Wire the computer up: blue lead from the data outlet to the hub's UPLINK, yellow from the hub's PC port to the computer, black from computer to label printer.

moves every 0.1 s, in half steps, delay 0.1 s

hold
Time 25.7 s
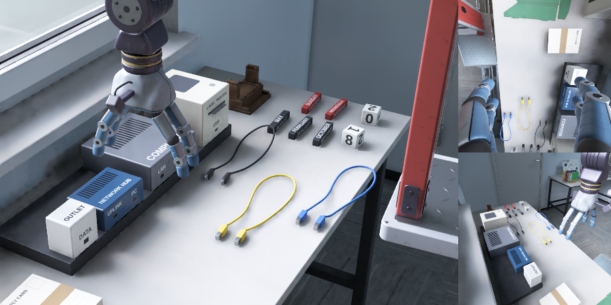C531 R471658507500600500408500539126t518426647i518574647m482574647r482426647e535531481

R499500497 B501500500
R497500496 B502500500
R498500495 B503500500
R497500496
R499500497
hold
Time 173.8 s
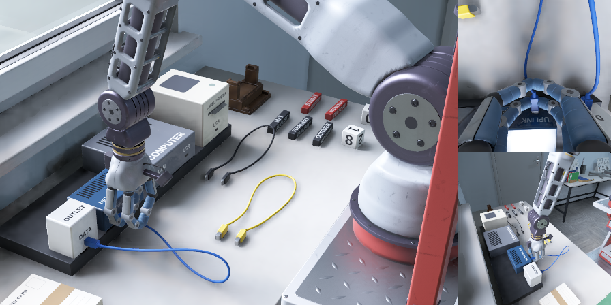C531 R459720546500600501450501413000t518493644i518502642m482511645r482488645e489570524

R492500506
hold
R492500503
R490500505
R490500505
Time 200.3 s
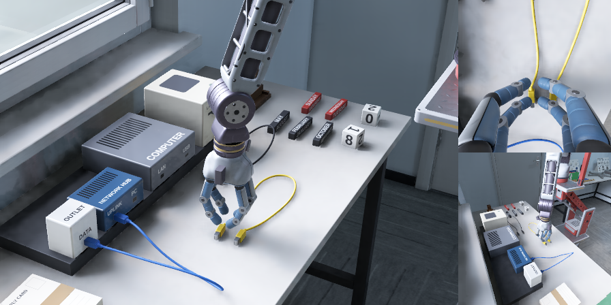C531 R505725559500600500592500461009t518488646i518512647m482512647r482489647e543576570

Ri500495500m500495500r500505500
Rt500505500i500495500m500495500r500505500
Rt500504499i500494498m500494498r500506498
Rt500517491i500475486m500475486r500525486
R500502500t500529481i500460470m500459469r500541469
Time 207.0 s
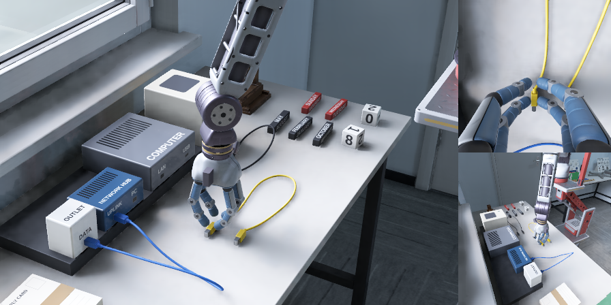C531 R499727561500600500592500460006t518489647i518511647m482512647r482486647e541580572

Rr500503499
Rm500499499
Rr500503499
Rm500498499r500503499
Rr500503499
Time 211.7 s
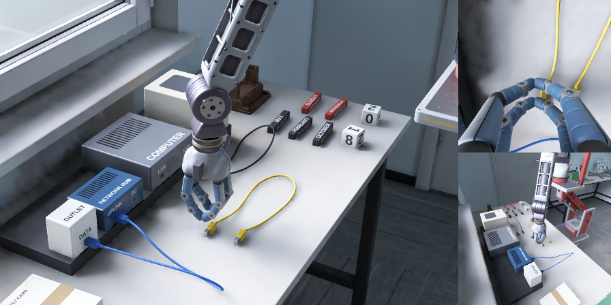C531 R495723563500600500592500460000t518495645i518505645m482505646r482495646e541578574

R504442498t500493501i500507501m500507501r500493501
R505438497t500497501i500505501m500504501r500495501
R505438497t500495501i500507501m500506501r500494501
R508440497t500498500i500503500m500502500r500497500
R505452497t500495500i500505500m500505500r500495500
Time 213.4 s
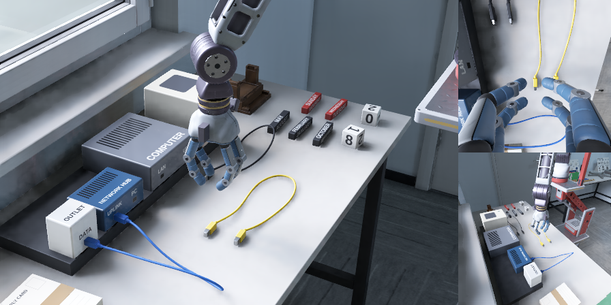C531 R500705563505600498587495451024t518480646i518520646m482520647r482480647e547564576

R557532507491548474500
R567534502490556468500
R569532499487562463500
R570528489485568459500
R567522481484574457500
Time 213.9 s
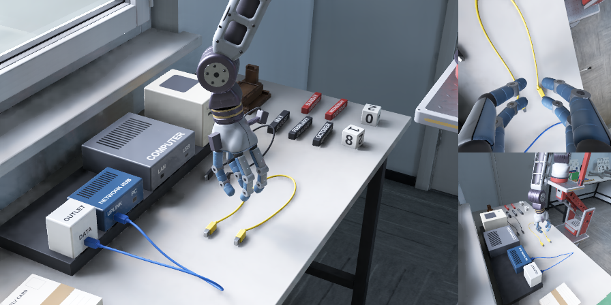C531 R516713563527595482552470420024t518480646i518520646m482520647r482480647e542571582

R562518474482580453500
R550512469479582451500
R537508466478584449500
R520500464478586449500
R504496467475586450500
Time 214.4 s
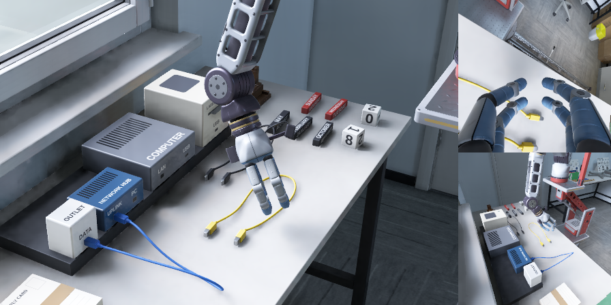C531 R529716555537575445475451416024t518480646i518520646m482520647r482480647e538581592

R488494471472586450500
R472494481471584451500
R458492493470582456500
R449494507471580460500
R443496517472576463500
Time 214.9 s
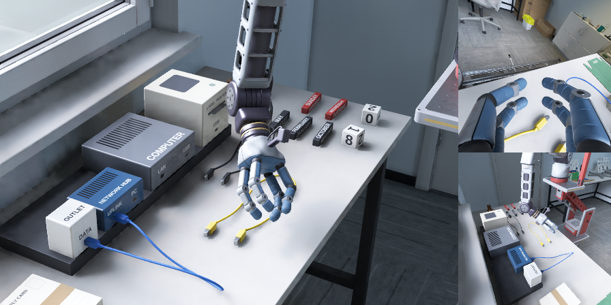C531 R523713549509547412412462470024t518480646i518520646m482520647r482480647e535592604

R441500529472570468500
R445502537474564472500
R450504544475560476500
R455506546477552481500
R461508546482544484500
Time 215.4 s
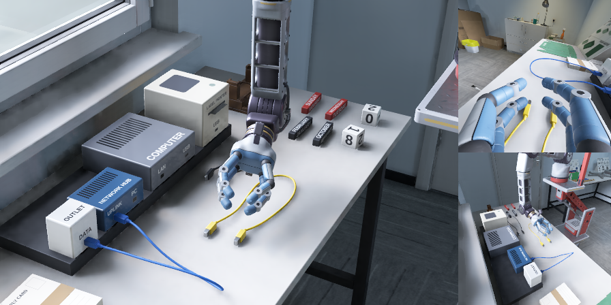C531 R508713557468530410405487530024t518480646i518520646m482520647r482480647e534601613

R468506541486538488500
R477504533489530491500
R486504525491520495500
R493502515494512498500
hold
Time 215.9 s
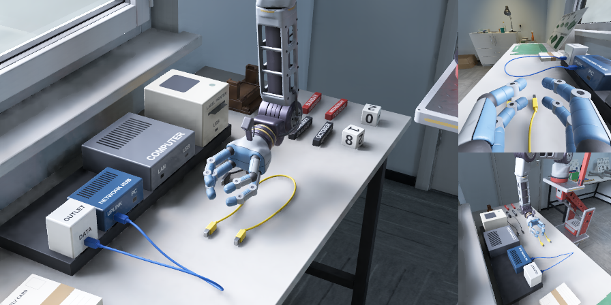C531 R501714566448524418416500554024t518480646i518520646m482520647r482480647e535604617

hold
hold
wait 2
R502500501 B500501500
R503500503
R502500504 B500502500
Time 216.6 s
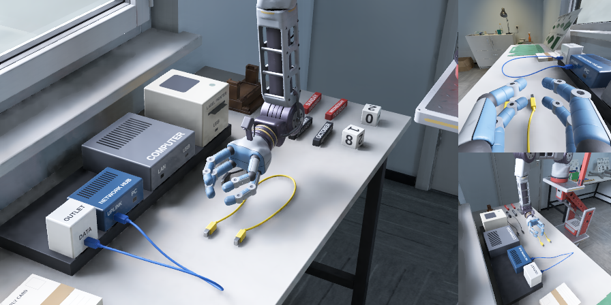C531 R501714566447524419416500555024t518480646i518520646m482520647r482480647e534604617

R503500505 B500503500
R503500505 B500504500
R505500507 B500504500
R503500508 B500504500
R505500510 B500505500
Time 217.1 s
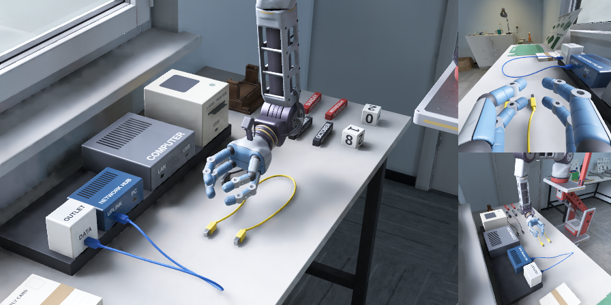C531 R501714566447524419416500555024t518480646i518520646m482520647r482480647e534604617

R507500511 B500506500
R505500512 B500507500
R505500512 B500507500
R507500514 B500508500
R508500515 B500508500
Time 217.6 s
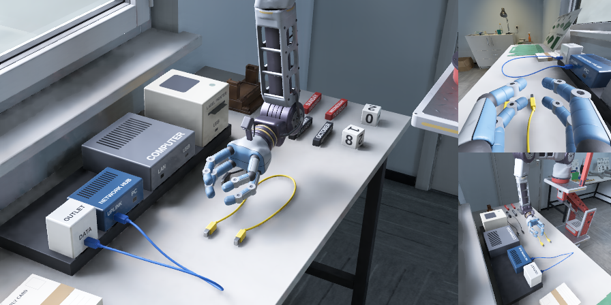C531 R501714566447524419416500555024t518480646i518520646m482520647r482480647e533604618

R510500516 B500509500
R510500516 B500509500
R508500518 B500510500
R510500519 B500510500
R510500519 B500511500
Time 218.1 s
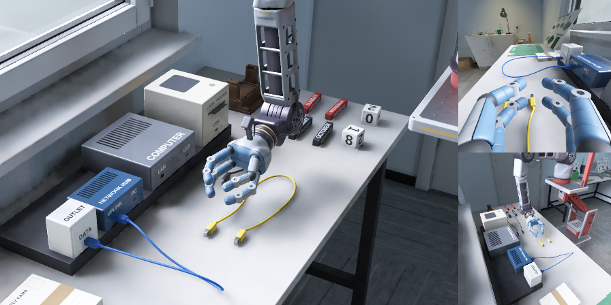C531 R501714567447524419416500555024t518480646i518520646m482520647r482480647e532604618

R512500520 B500511500
R512500520 B499512500
R512500523 B499513500
R513500522 B500513500
R513502524 B501513500
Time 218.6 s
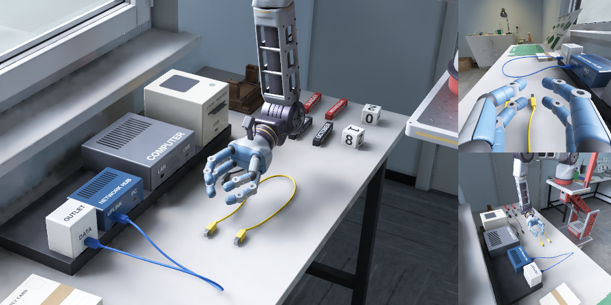C531 R501714566447524419416500555024t518480646i518520646m482520647r482480647e532604619

R515500526 B500513500
R512500526 B499514500
R515500526 B499515500
R515500526 B500516500
R514500527 B500516500
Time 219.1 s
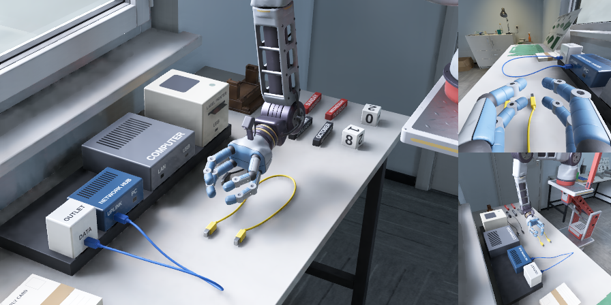C531 R501714567447524419416500555024t518480646i518520646m482520647r482480647e531605620

R514500527 B500516500
R515500529 B500516500
R517500530 B500516500
R517500530 B500517500
R517500530 B500517500
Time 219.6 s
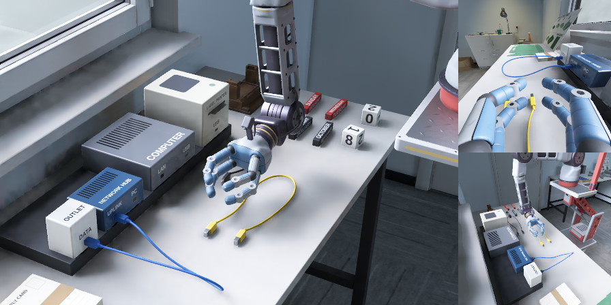C531 R501714567447524419416500555024t518480646i518520646m482520647r482480647e530605620

R517500530 B499518500
R518500531 B499517500
R517500533 B500518500
R517500533 B500518500
R517500533 B500519500
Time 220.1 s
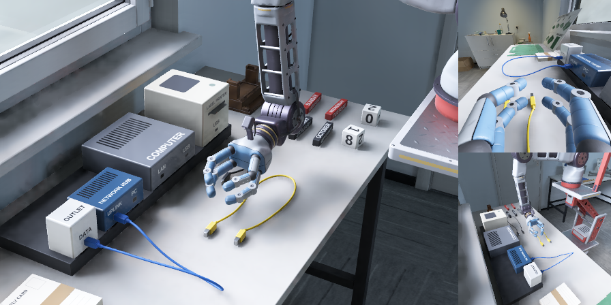C531 R501714567447524419416500555024t518480646i518520646m482520647r482480647e531605620

R518500534 B500519500
R518502534 B500519500
R520498532 B499519500
R517500533 B500519500
R520498532 B500519500
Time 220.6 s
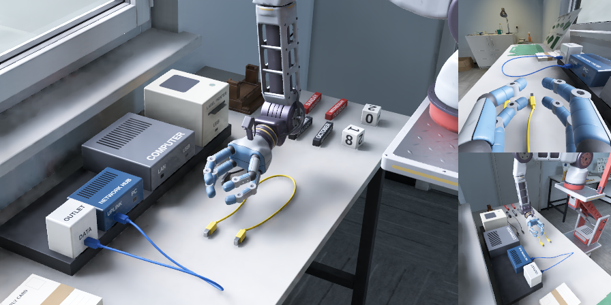C531 R501714567447524419416500555024t518480646i518520646m482520647r482480647e532604620

R518502534 B500519500
R521500534 B499519500
R517502536 B500519500
R518498534 B500519500
R517500536 B500519500
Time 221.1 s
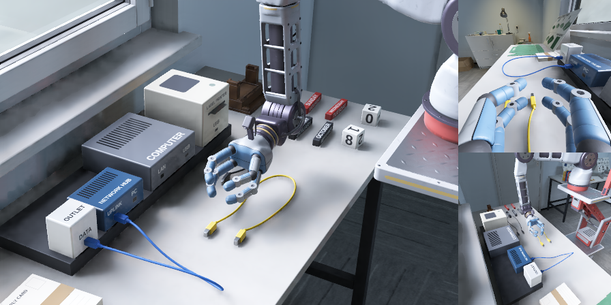C531 R501714567447524419416500555024t518480646i518520646m482520647r482480647e534605619

R520498533 B499520500
R518502534 B500520500
R520500532 B500520500
R519502537 B500519500
R520498535 B499519499
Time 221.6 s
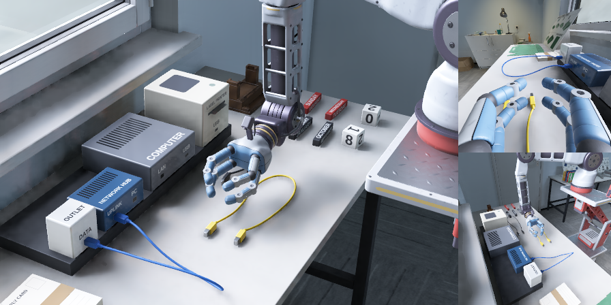C531 R502714567447524419416500555024t518480646i518520646m482520647r482480647e536605616

R517500536 B500519499
R518498531 B500519500
R517502533 B500518501
R520500532 B499518500
R517502533 B500518500
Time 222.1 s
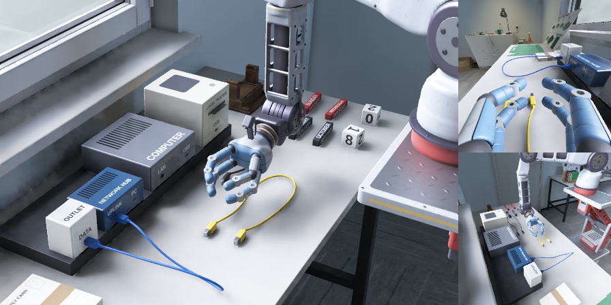C531 R502714568447524419416500555024t518480646i518520646m482520647r482480647e539605614

R518498531 B500519500
R515500531 B500518500
R518498531 B499518500
R515502531 B500517500
R518500528 B500517500
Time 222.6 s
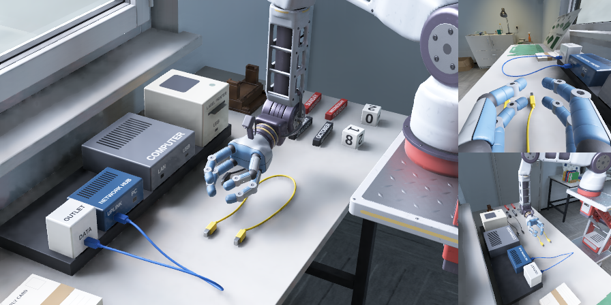C531 R502714568447524419416500555024t518480646i518520646m482520647r482480647e540605611

R517502530 B500517500
R518500528 B499517500
R514502530 B500516500
R515498529 B500516500
R514500527 B500515500
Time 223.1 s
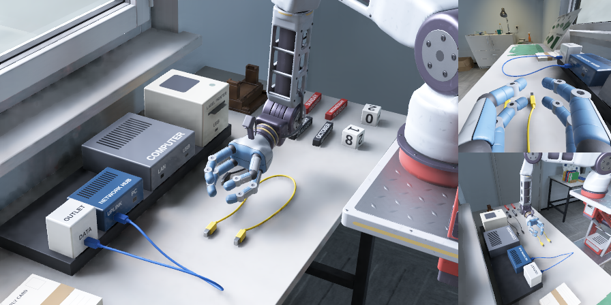C531 R501714568447524419416500555024t518480646i518520646m482520647r482480647e542606606

R518498526 B499515500
R514502527 B500515500
R515500523 B500515500
R512502523 B500514500
R515498523 B499513500
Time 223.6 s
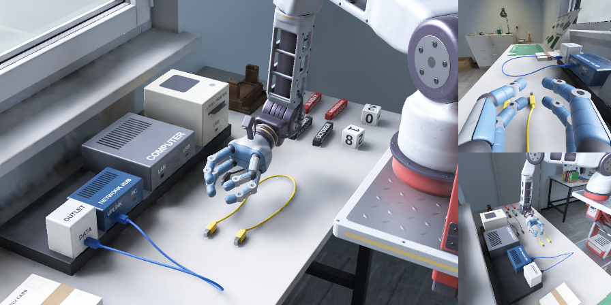C531 R502714567447524419416500555024t518480646i518520646m482520647r482480647e543606602

R510500525 B500512500
R513500522 B500512500
R510502522 B500512500
R513498519 B500512500
R509500521 B500511500
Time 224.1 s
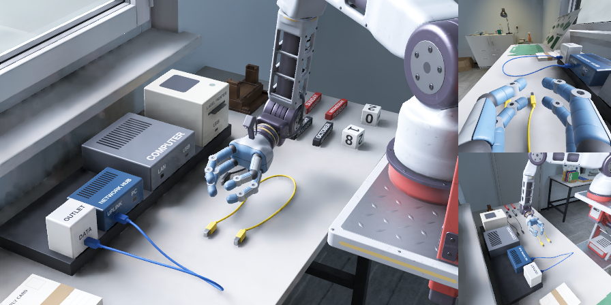C531 R502714568447524419416500555024t518480646i518520646m482520647r482480647e544607598

R510500519 B499510500
R510500516 B500510500
R508500515 B500510500
R507500516 B500509500
R508500515 B500508500
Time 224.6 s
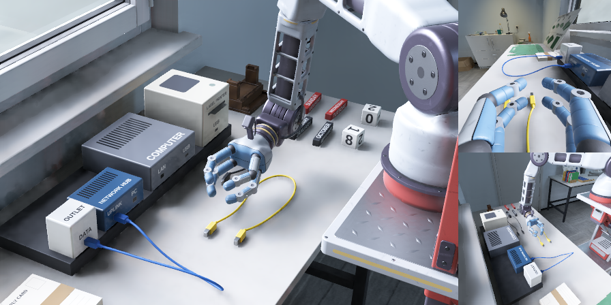C531 R502714568447524419416500555024t518480646i518520646m482520647r482480647e544608596

R507502514 B500507500
R509500511 B499507500
R507500511 B500506500
R505500510 B500506500
R505500510 B500505500
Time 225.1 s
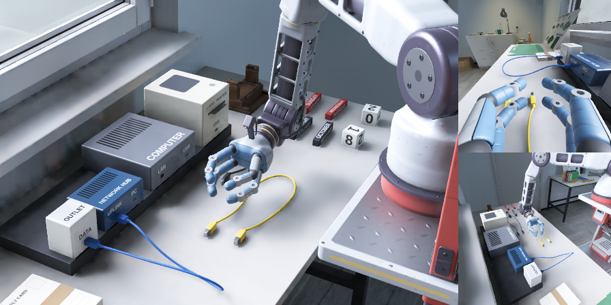C531 R502714568447524419416500555024t518480646i518520646m482520647r482480647e545609593

R506498508 B500505500
R502502507 B500504500
R503500505 B500504500
R503500505
R502500504 B500502500
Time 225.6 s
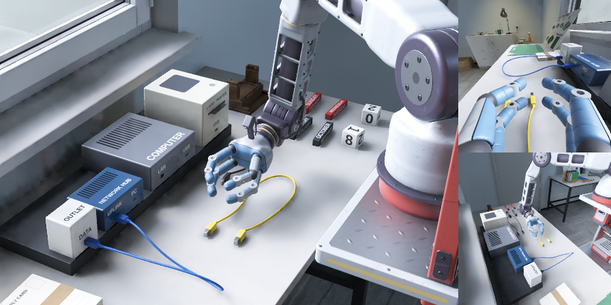C531 R502714568447524419416500555024t518480646i518520646m482520647r482480647e545609592

hold
hold
R502500501
hold
hold
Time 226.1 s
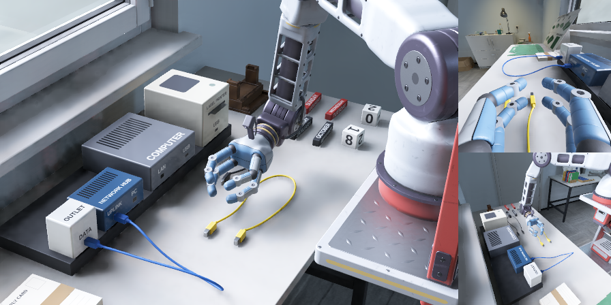C531 R502714568447524419416500555024t518480646i518520646m482520647r482480647e545609592

hold
R498504496
R495508490500502500500
R493514484500504500500
R491518482500506500500
R491520479500506500500
R491522479500506500500
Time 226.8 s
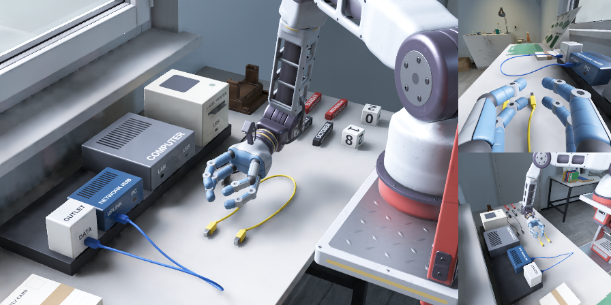C531 R500717565445524420418500557024t518480646i518520646m482520647r482480647e544611591

R491522479
R493524481500504500500
R493524484
R495526488
R495522493
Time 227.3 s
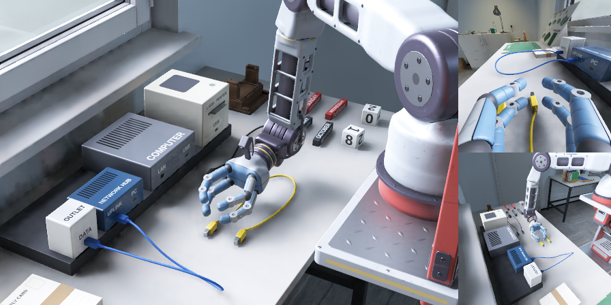C531 R498723560442524422420500560024t518480646i518520646m482520647r482480647e542616591

R497516495
R497508497
hold
hold
hold
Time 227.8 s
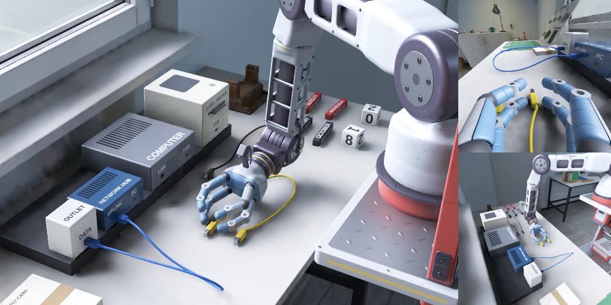C531 R498726559442524422420500560024t518480646i518520646m482520647r482480647e541618590

hold
R500502500t500501500i500499500m500499500r500501500
R500504500m500498500r500502500
Rt500503500i500496499m500495499r500504499
R500504500t500511496i500484494m500483494r500516494
Rt500502500i500498500m500497500r500502500
Rt500503501i500498501m500497501r500502501
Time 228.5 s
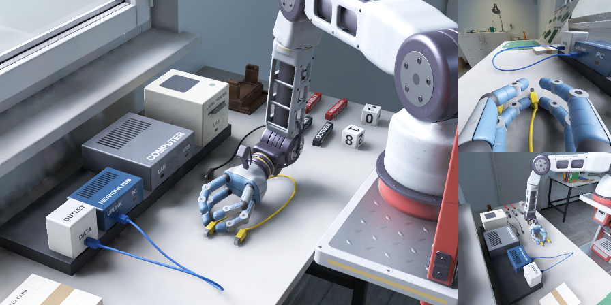C531 R498727559442524422420500560006t518488644i518510643m482512645r482487645e541619590

Rt500500502i500502503m500504502r500496502
Rt500503501i500498502r500497501
Rt500505500i500496500
Rt500505500i500495500
Rt500505500i500495500
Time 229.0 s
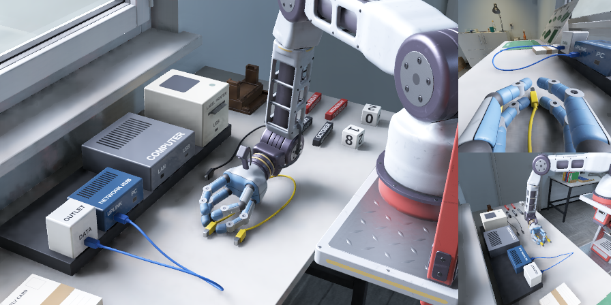C531 R498727559442524422420500560004t518491647i518510647m482516647r482483647e541619590

Rt500505500i500495500
Rt500503500m500498500r500502500
Rt500510495i500485493m500483494r500516494
Rt500502500i500498500m500498500r500501500
Ri500497500r500499501
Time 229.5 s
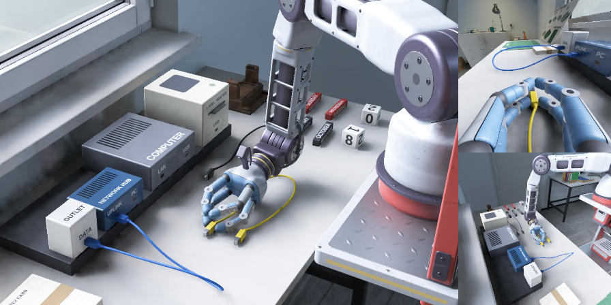C531 R498727559442524422420500560000t518495646i518506647m482511646r482487646e541619590

Rt500513493i500480489m500482491r500518492
Rt500527483i500462473m500464477r500536478
Rt500536473i500453457m500454463r500547464
Rt500534474i500454459m500455465r500545465
Rm500456466r500545466
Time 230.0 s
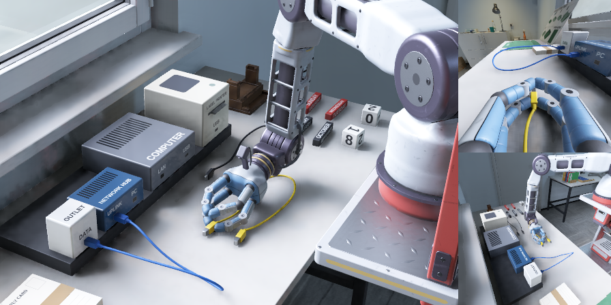C531 R498727559442524422420500560000t518497646i518506646m482509645r482488645e541619590

Rt500533475
R499494502
R497484500
R497472500
R499460502
R497458503497502497500
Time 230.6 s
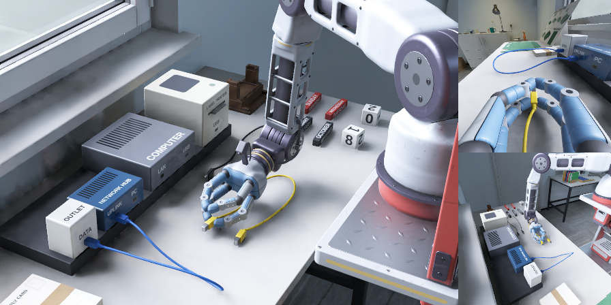C531 R497722559442524422420500560000t518497646i518506646m482509645r482488645e541614590

R496466502494508495500
R494476498491514489500
R494482498488518487500
R493486499485520484500
R494488500485520484500
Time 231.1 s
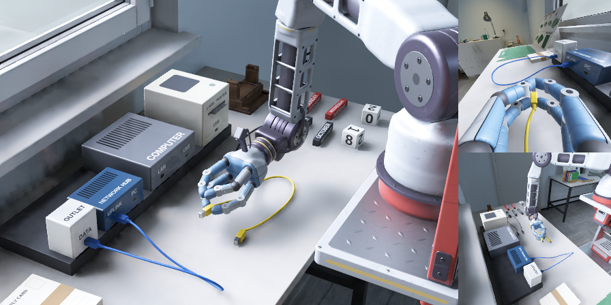C531 R496716559436523427427510567000t518497646i518506646m482509645r482488645e542608590

R494486500485520484500
R493486499485520484500
R491486498485522484500
R493486499485522484500
R493484499486520483500
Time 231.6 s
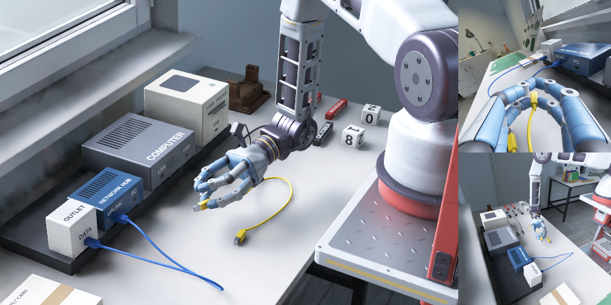C531 R494712560427524436442529576000t518497646i518506646m482509645r482488645e543604590

R493486499486520483500
R493484499485520484500
R494486500485520484500
R493486499485520484500
R491488498483520486500
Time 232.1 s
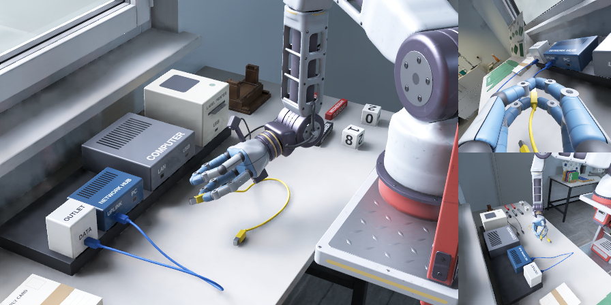C531 R492709560420528447464548580000t518497646i518506646m482509645r482488645e543597590

R493492499482522490500
R493500499481522492500
R494504498480520493500
R493504499480520496500
R494502498479520497500
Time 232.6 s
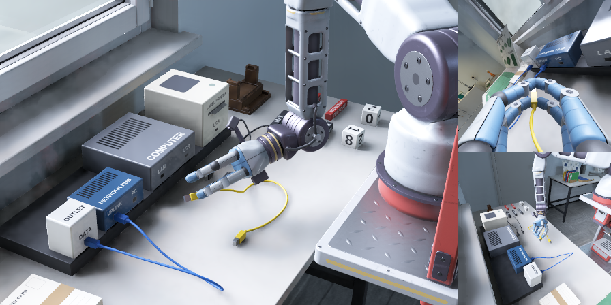C531 R490708560413526457482563575000t518497646i518506646m482509645r482488645e543597590

R494502498480522496500
R494502500478522495500
R494504500478522495500
R494504500480520496500
R494502498480520496500
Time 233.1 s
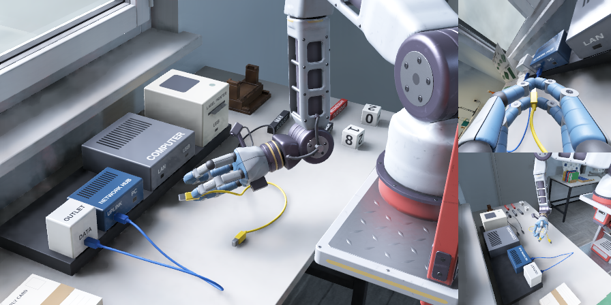C531 R488709560408523469497576564000t518497646i518506646m482509645r482488645e542601590

R494502498480522496500
R491504498478522495500
R491504498478520495500
R491502498480520496500
R493502499479522497500
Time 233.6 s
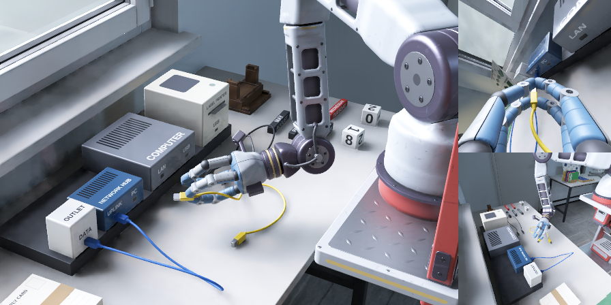C531 R486709560404522482511587549000t518497646i518506646m482509645r482488645e539603588

R493504496479522497500
R493506496479522500500
R491508498480522504500
R493512499479522506500
R493512496479522506500
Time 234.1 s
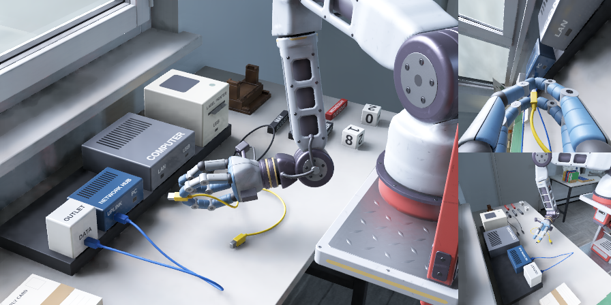C531 R484711560402519497517594529000t518497646i518506646m482509645r482488645e533608586

R493512496480522504500
R491512495482522506500
R493512496481522507500
R493512496481522507500
R491510498481522507500
